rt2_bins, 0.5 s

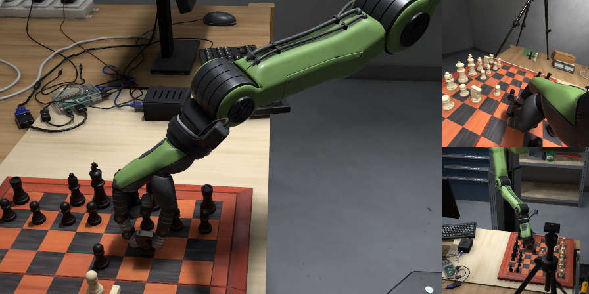R 658 -302 830, 24 25 -94, 71 -70 0, 7, tips 16 30 124, 16 60 126, 7 44 65, -10 43 58. Camera 865 125 1291, -52 -64 -56, -77 63 -2

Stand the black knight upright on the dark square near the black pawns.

0 129 122 128 128 128 126 255 127 127 128 128 128 128 128 128 128 128 127 129
